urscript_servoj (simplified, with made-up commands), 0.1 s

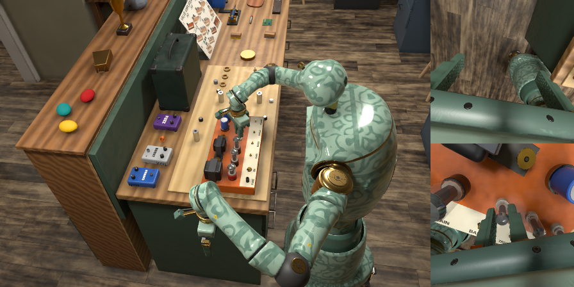R joints 77 43 -64 119 128 -134 -98, 439 -179 910, 0 0 -100, 62 -78 0, 19. L joints 112 74 -81 108 151 -137 87, 440 399 1043, 0 0 -100, 0 -100 0, 110. Torso joints 256. Base. Camera 245 950 2079, 18 -66 -73, -98 -18 -8
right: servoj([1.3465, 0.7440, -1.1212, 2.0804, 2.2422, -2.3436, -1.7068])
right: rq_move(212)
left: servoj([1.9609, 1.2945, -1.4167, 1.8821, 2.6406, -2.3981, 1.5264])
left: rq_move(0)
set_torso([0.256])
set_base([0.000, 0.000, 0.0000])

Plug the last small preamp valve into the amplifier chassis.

right: servoj([1.3521, 0.7406, -1.1232, 2.0787, 2.2448, -2.3437, -1.7033])
right: rq_move(234)
left: servoj([1.9605, 1.2951, -1.4165, 1.8816, 2.6402, -2.3979, 1.5251])
set_base([0.000, 0.000, 0.0001])
